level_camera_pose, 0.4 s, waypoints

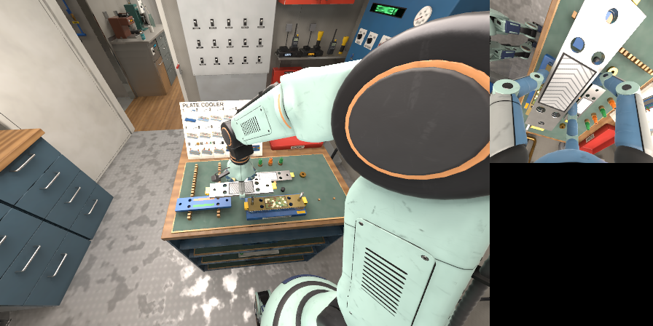R -14 517 342, 0 100 0, -9 0 100, 67, tips 0 -46 146, 32 22 147, -33 22 146. Base. Head -5 49. Camera 680, 0 75 66, 100 0 0
R496629335500600500491500600067t500500500i500500500m500500500 B500500500 E500500

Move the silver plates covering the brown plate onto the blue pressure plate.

R460632336500600500490500600052t500525494i494485497m506485497
